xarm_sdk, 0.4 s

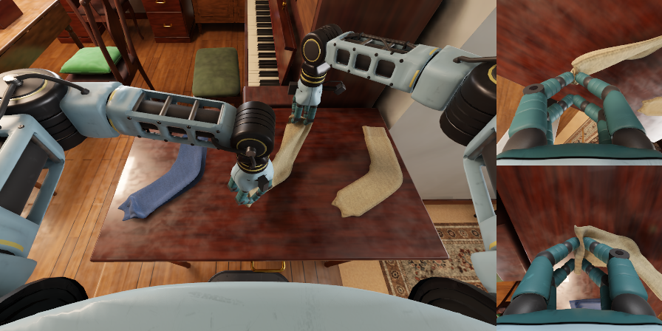R 582 -161 240, 0 0 -100, -100 6 0, 0, tips 19 -6 132, 19 10 132, -19 6 132, -19 -10 132. L 336 -9 240, 0 0 -100, 52 -86 0, 0, tips 18 1 131, 19 -15 131, -19 -14 129, -19 -4 127. Base. Head 0 58. Camera 124 -1 703, 53 0 -85, 0 -100 0
right.set_servo_cartesian([582.3, -160.9, 239.7, -180.0, 0.0, -93.6])
right.set_gripper_position(0)
right.move_thumb(18.5, -5.6, 132.5)
right.move_index(18.6, 10.2, 132.1)
right.move_middle(-18.6, 5.9, 131.9)
right.move_ring(-18.6, -10.1, 131.9)
left.set_servo_cartesian([336.3, -8.7, 240.0, -179.8, 0.1, 31.1])
left.set_gripper_position(2)
left.move_thumb(18.5, 1.2, 131.3)
left.move_index(18.6, -15.3, 131.2)
left.move_middle(-18.6, -13.6, 128.8)
left.move_ring(-18.6, -4.0, 127.0)
base.move(0.0, 0.0, 0.0)
head.move(0.0, 58.0)

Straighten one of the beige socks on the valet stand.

right.set_servo_cartesian([581.8, -162.1, 239.7, -179.9, 0.0, -93.6])
right.move_thumb(18.5, 23.1, 113.7)
right.move_index(18.6, -28.9, 104.6)
right.move_middle(-18.6, -30.1, 104.3)
right.move_ring(-18.6, 27.9, 105.1)
left.set_servo_cartesian([335.8, -9.9, 240.1, -179.8, 0.1, 31.1])
left.set_gripper_position(0)
left.move_thumb(18.4, -23.6, 114.4)
left.move_index(18.6, 22.4, 107.4)
left.move_middle(-18.6, 15.4, 111.5)
left.move_ring(-18.6, -28.9, 107.0)
base.move(-9.3, -92.0, -0.2)
